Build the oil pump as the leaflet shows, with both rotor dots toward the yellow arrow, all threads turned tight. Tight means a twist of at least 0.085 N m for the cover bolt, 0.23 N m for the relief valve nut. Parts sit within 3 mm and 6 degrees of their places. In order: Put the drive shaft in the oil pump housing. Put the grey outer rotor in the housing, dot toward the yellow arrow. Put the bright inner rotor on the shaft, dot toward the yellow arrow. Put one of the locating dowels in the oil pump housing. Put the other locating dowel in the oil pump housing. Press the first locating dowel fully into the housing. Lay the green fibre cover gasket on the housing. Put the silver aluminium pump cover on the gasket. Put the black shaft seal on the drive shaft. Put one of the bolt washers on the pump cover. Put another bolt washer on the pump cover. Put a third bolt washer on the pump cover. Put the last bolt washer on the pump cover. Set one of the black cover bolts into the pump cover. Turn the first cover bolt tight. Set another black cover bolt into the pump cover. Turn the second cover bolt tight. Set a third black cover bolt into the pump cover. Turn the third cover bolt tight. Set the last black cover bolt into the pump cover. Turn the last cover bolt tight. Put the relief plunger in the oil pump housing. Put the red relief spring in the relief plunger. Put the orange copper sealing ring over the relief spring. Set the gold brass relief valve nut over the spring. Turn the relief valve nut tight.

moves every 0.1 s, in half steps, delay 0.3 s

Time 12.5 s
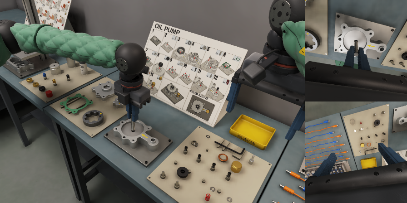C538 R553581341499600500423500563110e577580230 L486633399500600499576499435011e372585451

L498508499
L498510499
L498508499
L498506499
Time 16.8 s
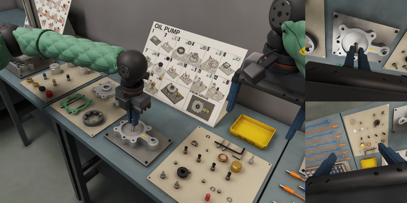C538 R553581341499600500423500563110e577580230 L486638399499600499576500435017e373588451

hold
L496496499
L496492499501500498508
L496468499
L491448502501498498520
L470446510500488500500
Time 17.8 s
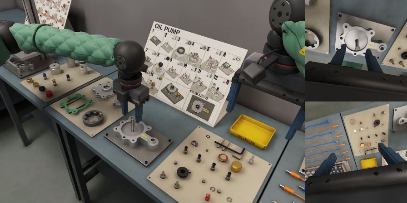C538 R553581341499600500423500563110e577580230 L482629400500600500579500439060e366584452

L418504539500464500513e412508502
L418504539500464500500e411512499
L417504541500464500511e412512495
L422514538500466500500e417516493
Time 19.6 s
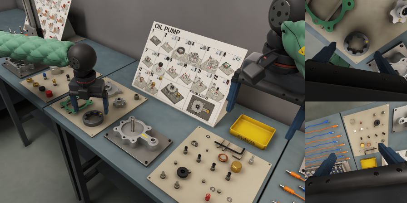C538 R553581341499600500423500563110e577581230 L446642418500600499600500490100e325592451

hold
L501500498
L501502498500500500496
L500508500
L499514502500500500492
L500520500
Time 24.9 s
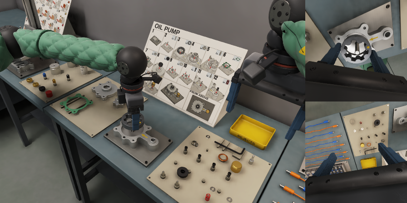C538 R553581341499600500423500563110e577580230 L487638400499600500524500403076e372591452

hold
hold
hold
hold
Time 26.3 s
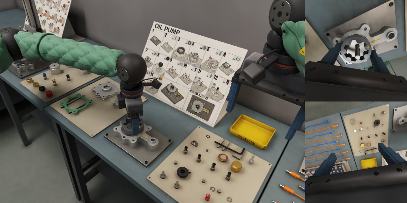C538 R553581341499600500423500563110e577580230 L486640400499600500523500403076e372592452

L496502499
L496504499
L498504499
L498502499
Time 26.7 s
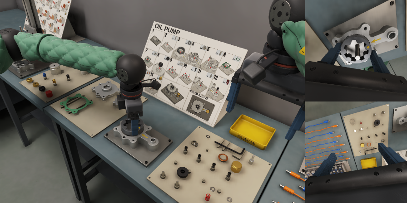C538 R553581341499600500423500563110e577580230 L486641400499600499523499403076e371593452

L496502499
L496502499
L498502499
L498502499
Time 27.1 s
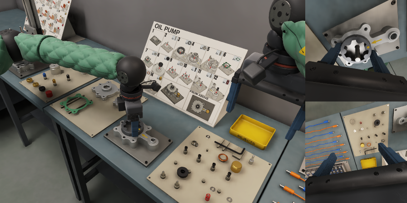C538 R553581341499600500423500563110e577580230 L486643400499600499523500403076e371594452

L496502499
L496502499
L496502499
hold
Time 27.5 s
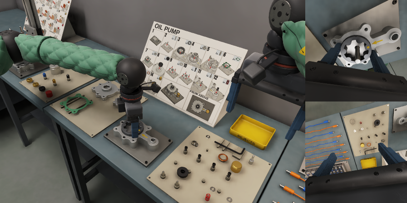C538 R553581341499600500423500563110e577580230 L486644400499600499523500403076e371594452

hold
L498504499500500500514
L498502499500500500516
L498500499
L498498499
hold
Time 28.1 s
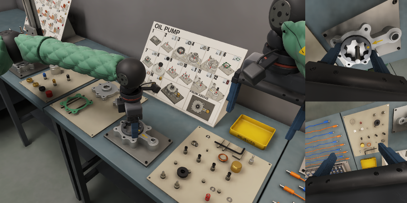C538 R553581341499600500423500563110e577580230 L486644400499600500523500403077e371594452

hold
hold
hold
hold
L496488499
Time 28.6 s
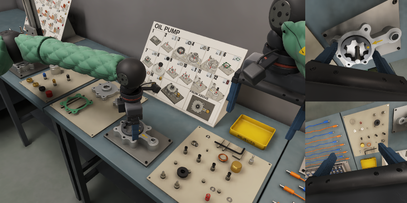C538 R553581341499600500423500563110e577580230 L486644400499600500523500403092e371594452

L496476499
L498456499
L498438501
L496424507e502464499
L489426518500500500493e492464500
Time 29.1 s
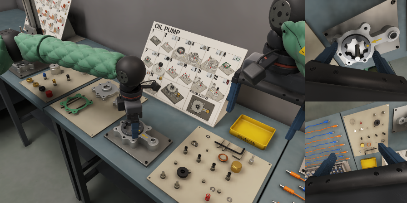C538 R553581341499600500423500563110e577580230 L486640400499600499523500403092e372592452

L479446544
L470478568
L466498580500502500493
L465504584
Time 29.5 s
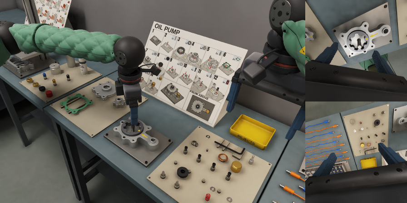C538 R553581341499600500423500563110e577580230 L484627404499600500523500403085e368585452

L466504582500500500494
L466504580e458508502
L466504580500500500494e456506502
L467508578
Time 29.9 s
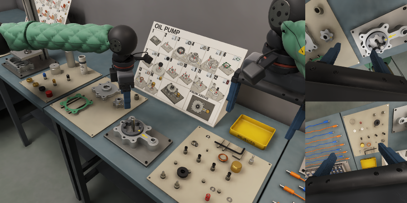C538 R553581341499600500423500563110e577580229 L478627421499600499522499402072e357587453

L470520575500500500494
L472532569
L482546541
L491554516
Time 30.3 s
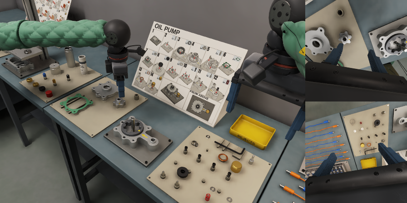C538 R553581341499600500423500564110e577580229 L471630437499600499522499402060e347589453

L498546501
L498526499
L499510498e508504500
hold
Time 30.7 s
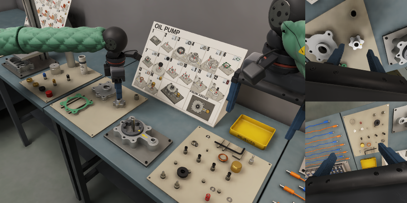C538 R553581341499600500423500563110e577580229 L469640443499600499522499402060e343594453

hold
hold
hold
hold
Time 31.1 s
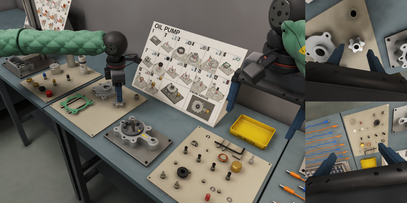C538 R553581341499600500423500563110e577579229 L469642443499600499522499402060e343594453

L498500499500500500496
L498504499500500500493
L500512500502500499500
L500518500502500499493
L501520498
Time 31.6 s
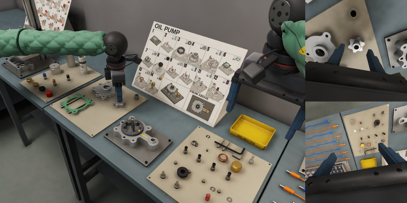C538 R553581341499600500423500563110e577579229 L469642443499600499522499402053e343594453

L499518498500500500493
L498514499
L498508499500500500497
L498502499
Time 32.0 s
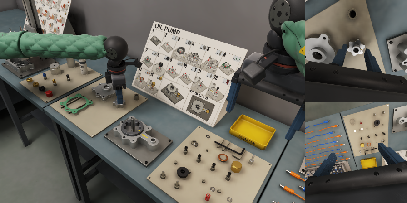C538 R553581341499600500423500563110e577579229 L470646443499600500522500402039e344596453

hold
L498498499500500500493
hold
L498498499500500500493
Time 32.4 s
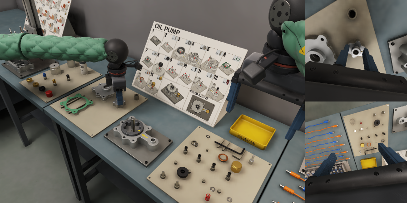C538 R553581341499600500423500563110e577579229 L470648443499600500522500402036e344597453

hold
L498498499501500498493
hold
hold
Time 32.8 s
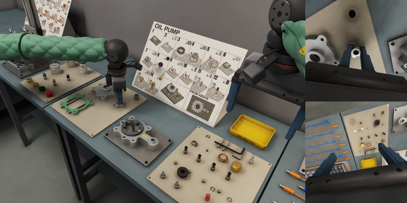C538 R553581341499600500423500563110e577579229 L470648443499600500522500402024e344597453

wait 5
L498490499
L498480499
L499462498
L500448492
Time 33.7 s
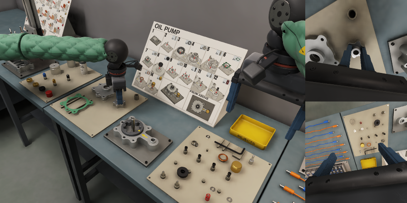C538 R553581341499600500423500563110e577579229 L470648443500600500522500402024e343597453

L507438477500492500500e523474500
L512438460500482500500e531472501
L516442451500476500500e537476500
L519446447500476500500e542480500
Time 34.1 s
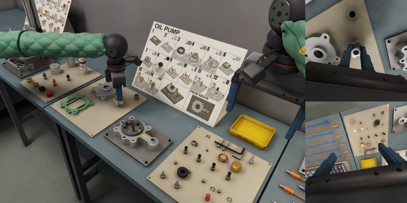C538 R553581341499600500423500563110e577580229 L470641442500600500522500403024e345593453

L519448443500474500500e546480499
L519450441500474500500e544480498
L522458438498472499500e549480497
L524476432498470499500
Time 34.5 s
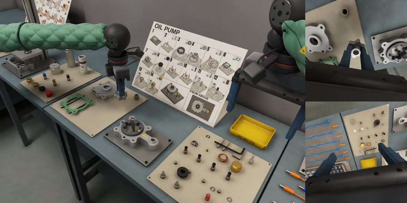C538 R553581341499600500423500563110e577580229 L474630432500600501538501407024e351588453

L526486431500470500500
L524494430500470500500
L524498430500470500500
L525500428498468499500
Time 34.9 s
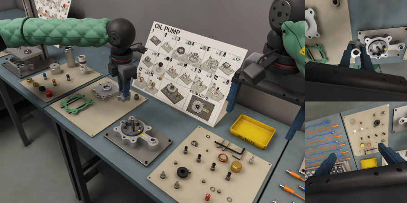C538 R553581341499600500423500563110e577579229 L479623418500600500556500417024e360584453

L521502435498472499500e552498492
L517506449501478498500e542498493
L508510471501488498500e524504497
L501512490
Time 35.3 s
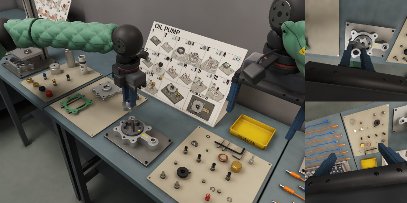C538 R553581341499600500423500563110e577579229 L484623404499600500573500432024e371582451

L496506501
hold
L498498499
hold
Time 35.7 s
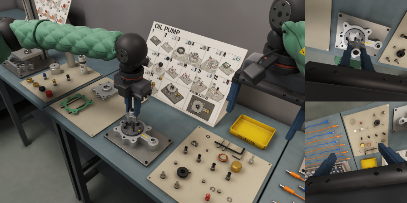C538 R553581341499600500423500563110e577579230 L486626399500600500578500438024e373583451

hold
hold
L498500501500498500500
L498504501
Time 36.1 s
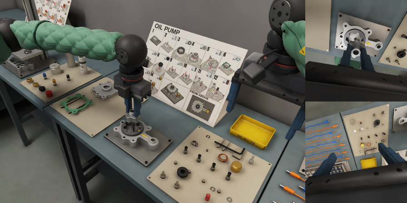C538 R553581341499600500423500563110e577579229 L486626399500600500578500437024e373583451

L498508501
L498508501
L498508501
L498506499
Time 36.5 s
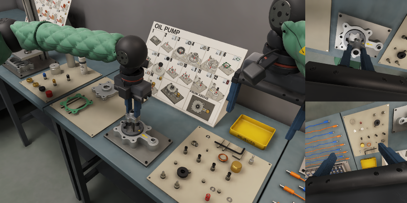C538 R553581341499600500423500563110e577579229 L486628399500600500579500438024e373584451

L498506499
L498506499
L496508499
L496508499
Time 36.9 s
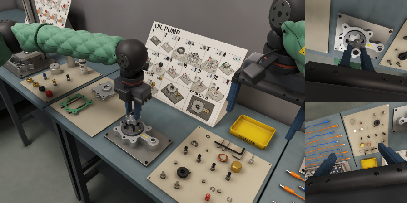C538 R553581341499600500423500563110e577579229 L486630399500600500579500438024e373585451

L498508499
L498506499
L498506499
L498508499
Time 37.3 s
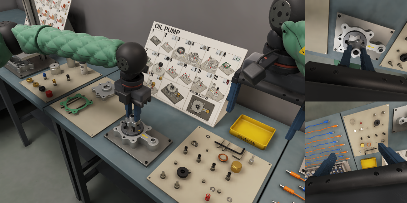C538 R553581341499600500423500563110e577579229 L486632399500600500578500438024e373586451

L498508499
L498508499
L496506499
L496506499
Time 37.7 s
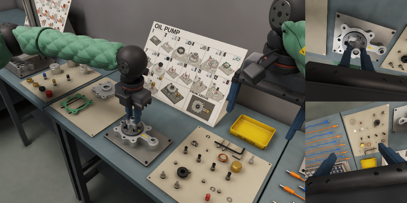C538 R553581341499600500423500563110e577579229 L486635399500600500578500438024e373588451

L498506499
L498508499
L498508501
L498510499
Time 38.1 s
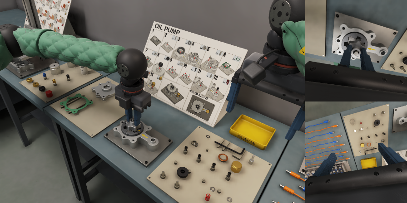C538 R553581341499600500423500563110e577579229 L486637399500600500578500438024e373589451

L498510499
L498508499
L498508499
L496508499
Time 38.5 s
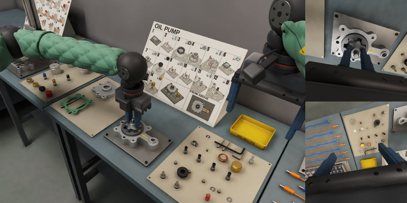C538 R553581341499600500423500563110e577579229 L486640399500600500578500438024e373590452

L496508499
L498504499
L498504499
hold
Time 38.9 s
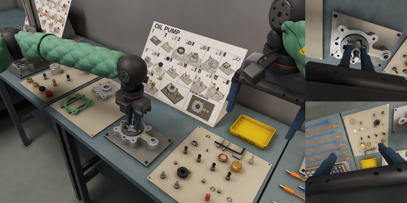C538 R553581341499600500423500563110e577579229 L486642399500600500578500438024e372591452

L498496499
hold
hold
hold
hold
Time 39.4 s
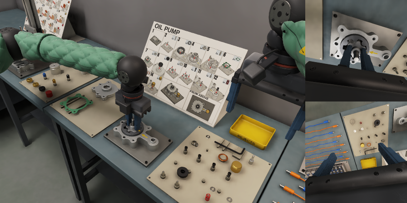C538 R553581341499600500423500563110e577580229 L486642399500600500578500438024e373592452

hold
L498496499500500500506
hold
L498498499500500500517
L498496499
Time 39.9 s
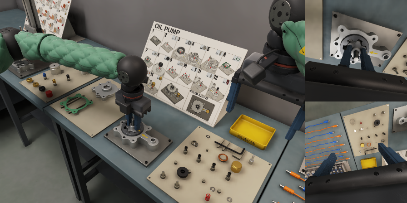C538 R553581341499600500423500563110e577579229 L486642399500600500579500438024e373592452

hold
hold
hold
hold
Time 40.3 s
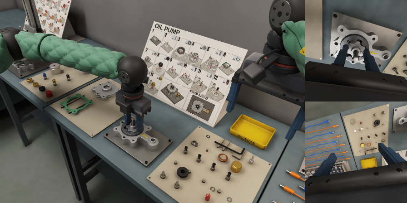C538 R553581341499600500423500563110e577579229 L486642399500600500578500438041e373591452

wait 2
R491502502e500498506 L496488499
R482510503500500500491e499492504 L496476499500500500505
R470520510e498480501 L498452499
R458530515500500500483e496468501 L495436503500500500510
R447540518e495462503 L479428515
R441548518500500500491e497476512 L461438528500502500508
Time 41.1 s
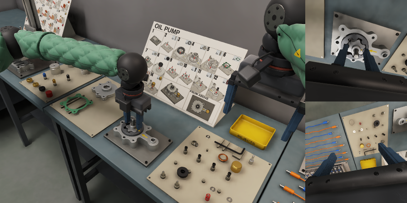C538 R550583342499600500423500564102e577577229 L486637399499600500579500438044e373589451

R436550519 L440462541
R438550521500500500492 L427484550498502499509
R437550523 L420496554
R438550521502500501491 L420500554500500500508e412508503
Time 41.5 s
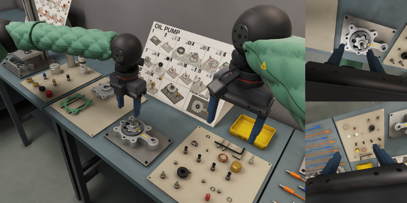C538 R539593346500600499423500563084e576571230 L479625404500600500578500437059e365584452

R438552520 L420498552e413504500
R439552518500500500492 L420496552500502500509e409508497
R439552518 L418498551e412514493
R439550522500500500493 L418496553499502502508e413512491
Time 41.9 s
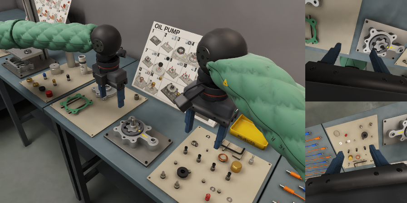C538 R527604350499600500423500564067e577574237 L463625416500600500578500437076e345585453

R444546519 L420496552e418510489
R452544515 L420498554500502500509e417514484
R466528509 L422498554e420512481
R478514504 L422498552500500500506e423512480
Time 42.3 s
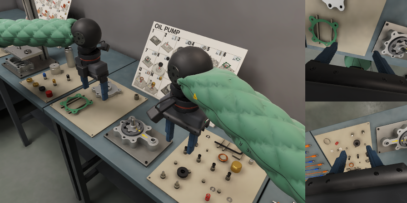C538 R515615355500600499423500564052e577576246 L447625427500600499577500436093e325587451

R491504502 L430496546e433508481
R498498499502500501503 L441496537502502501500
L456498529
R501498498500500500497 L474498517
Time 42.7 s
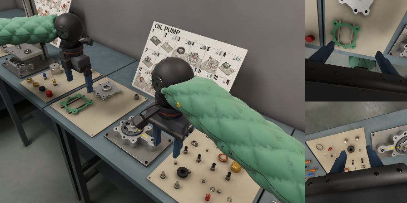C538 R510620356500600499423500564052e577578250 L432625438500600499576499436108e307588446

L490496507
L496498501499500502500
hold
L501496496
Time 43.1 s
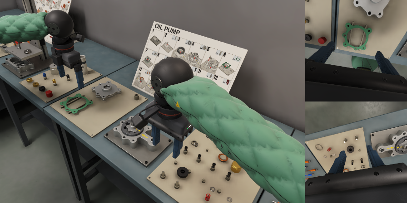C538 R510620357500600500423500564050e577578250 L425625442500600499576500435108e301589444

L501496496
hold
hold
hold
hold
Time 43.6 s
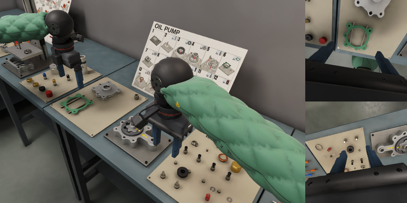C538 R510620357500600500423500563050e577578250 L425625442499600499576500435108e301589444

R502496494 L501496496
L504496495
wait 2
L499496498
R499498498500500500503
R499504498500498500500
